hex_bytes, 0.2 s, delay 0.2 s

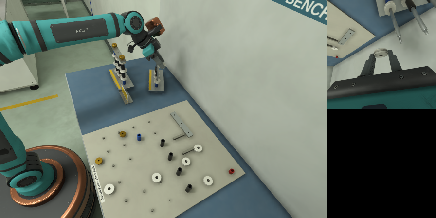R 40 487 710, 62 78 2, -4 0 100, 35. Base. Camera 701, 7 75 65, 100 -10 0

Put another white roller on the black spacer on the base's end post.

80BA367D5800800800FF4800800800
